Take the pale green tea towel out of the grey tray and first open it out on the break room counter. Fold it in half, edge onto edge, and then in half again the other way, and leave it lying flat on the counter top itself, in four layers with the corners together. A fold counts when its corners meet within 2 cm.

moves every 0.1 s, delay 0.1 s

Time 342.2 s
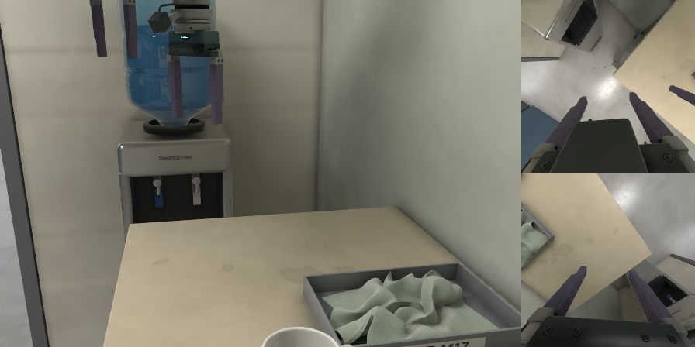C518 R473544458500600500419500559080e466478404 L430520499500600500581500441080e383480521

hold
L500501500
L500502500
R500499500e502503499 L500505500e500505500
Re503505499 L500508500e500508500
Re503507499 L500510500e501511500
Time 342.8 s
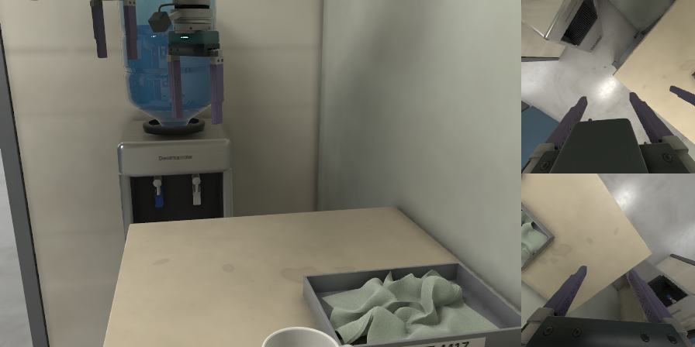C518 R472544459500600500419500559080e467479403 L430522499500600500581500441080e383482521

Re504508499 L500511500e500512500
Re504509499 L500514500e500515500
Re505511500 L500516500e500517500
Re505512500 L500518500e500518500
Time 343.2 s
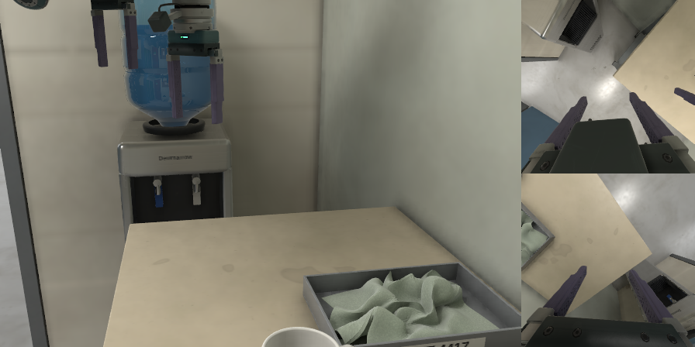C518 R472544458500600500419500559080e468483403 L430527499500600500581500441080e383487521

Re506513500 L500519500e500520500
Re506514501 L500521500e500521500
Re507515501 L500522500e500522500
Re507515502 L500523500e500522500
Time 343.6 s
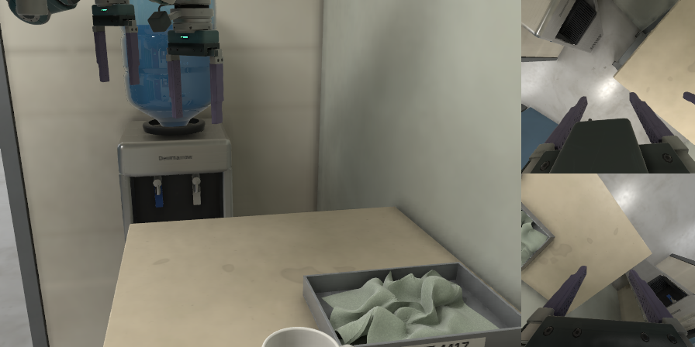C518 R473544458500600500419500559080e471488403 L430535499500600500581500441080e383496521

Re507515502 L500524500e500523500
Re506516503 L500524500e500523500
Re506516503 L500524500e500523500
Re506516504 L500523500e500523500
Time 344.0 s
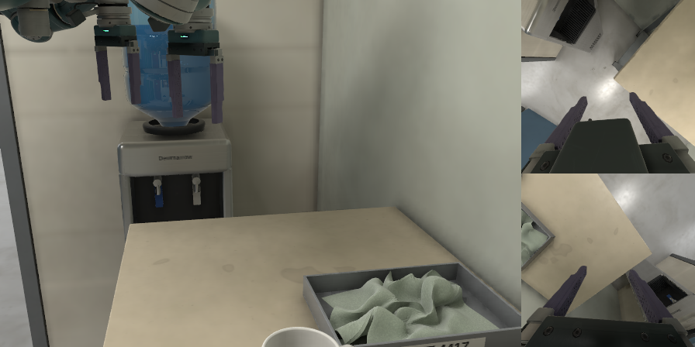C518 R473544458500600500419500559080e473495404 L430545499500600500581500441080e382505521

Re507516504 L500523500e500523500
Re507516505 L500522500e500523500
Re507516506 L500521500e500522500
Re507515506 L500520500e501522500
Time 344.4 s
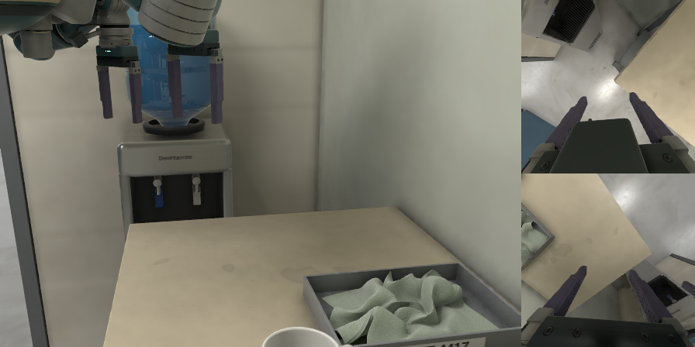C518 R473544458501600500419500559080e476501406 L430554499500600500581500441080e382514521

Re507514506 L500519499e501521500
Re506512505 L500517500e501518500
R500501500e505510505 L500515500e500515500
Re504507503 L500513500e500512500
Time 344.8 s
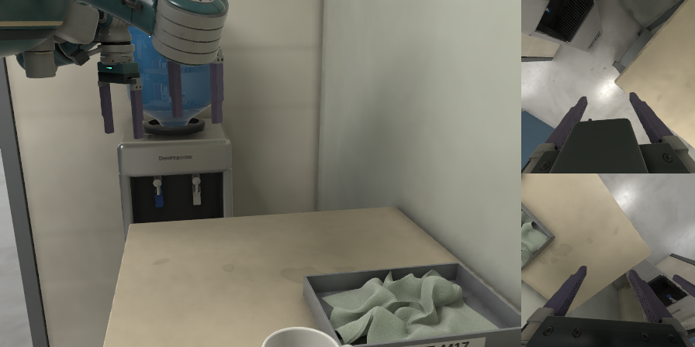C518 R473544458501600500419500559080e478506408 L430561499500600500581500441080e383521521

Re504504502 L500510500e500510500
L500508500e500508500
L500506500e500506500
hold
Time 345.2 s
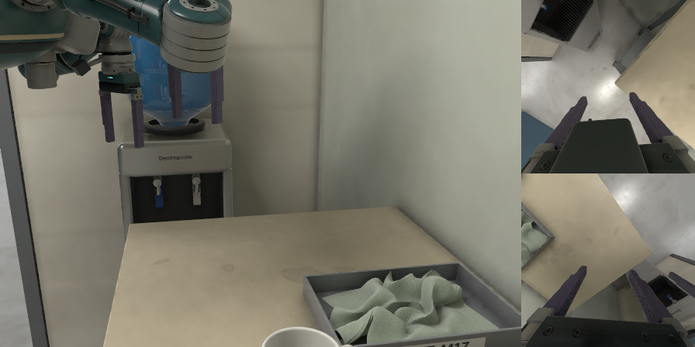C518 R472544458500600500419500559080e480508409 L430565499500600500581500441080e383525521

hold
hold
R507504493e496491486
R516507486500499500494e492490477
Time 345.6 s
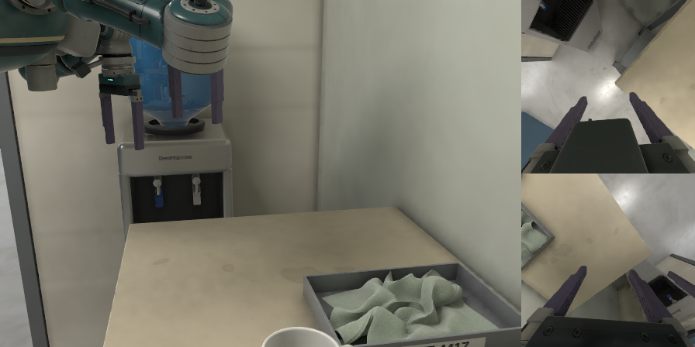C518 R473544458500600500419500559080e479507407 L430565499500600500581500441080e383525521

R524510480500498500500e486498474
R527511478500498500490e483507478
R531513474500498500500e482506479
R534514472500498499492e484500479
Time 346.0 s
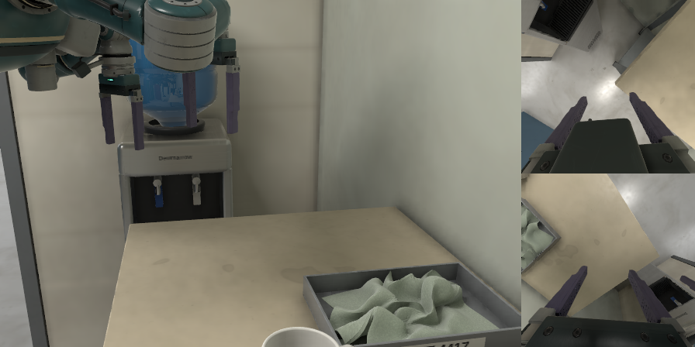C518 R482548450499600500418499557070e473507397 L430565499500600500581500441080e383525521

R536515470499497499500e486495481
R538515468499497499495e489492484
R540516466499497499500e491494488
R541516465500497499495e494498493
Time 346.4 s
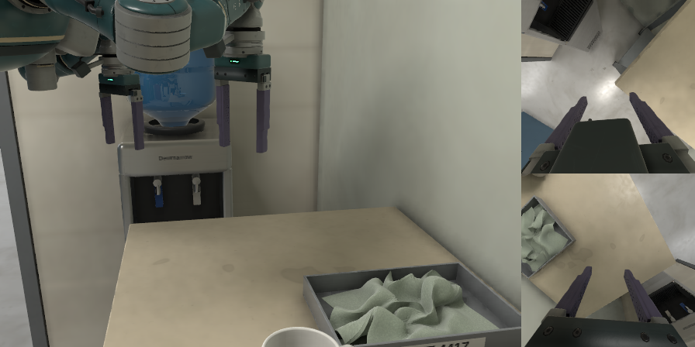C518 R497554438499600500416499554060e468505391 L430566499500600500581500441080e383525521

R540515466
R538515467500498499496
R537516468499497499500
R535515470499497499496
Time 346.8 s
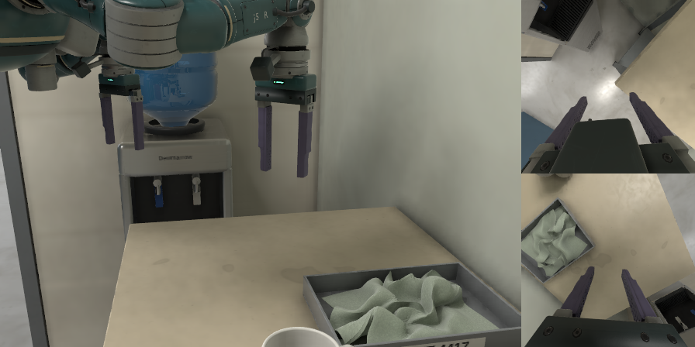C518 R512560424499600501414499551051e469504391 L430566499500600500581500441080e383525521

R533513473
R530512475500498499500
R526511479500498499500
R522509482
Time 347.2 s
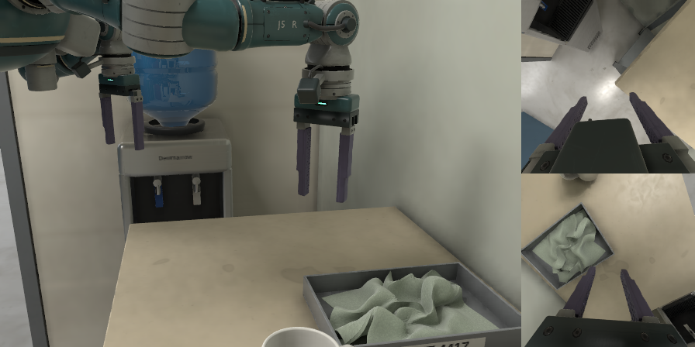C518 R524565413499600500412499548047e474501395 L430566499500600500581500441080e383525521

R514505489
R507501495499500499503
hold
hold
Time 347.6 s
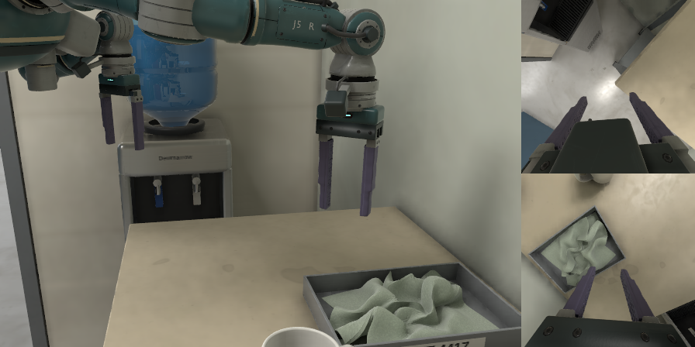C518 R529567409500600500412500547047e476498397 L430566499500600500581500441080e383525521

R500500501500500500495
hold
R500500500
R500500500500500500505
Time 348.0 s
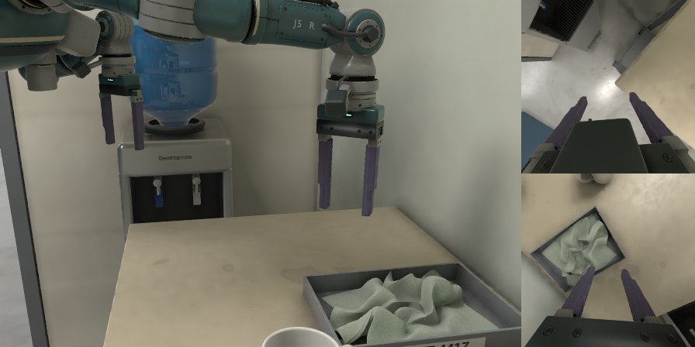C518 R529567410500600500412500547044e476498397 L430566499500600500581500441080e383525521

hold
hold
R500502500 L500502500
R500508500e500506499 L500508500e500508500
R500516500e499515499 L500516500e500517500
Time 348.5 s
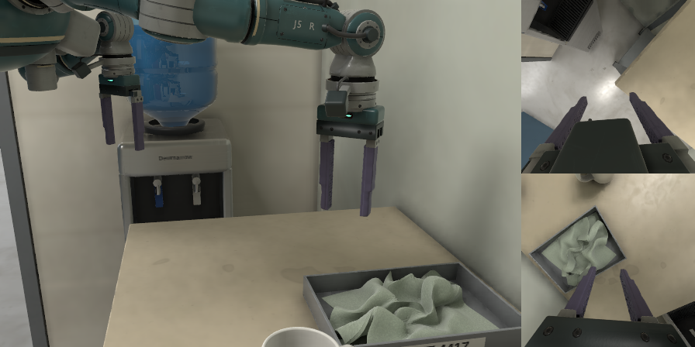C518 R529568410500600500412500547045e476499397 L430567499500600500581500441080e383526521

R500524500e500522499 L499524500e500523500
R500528500e500524500 L500528500e499525500
R500529500e500524501 L500529500e498526500
R500526500e500524500 L500526500e499524499
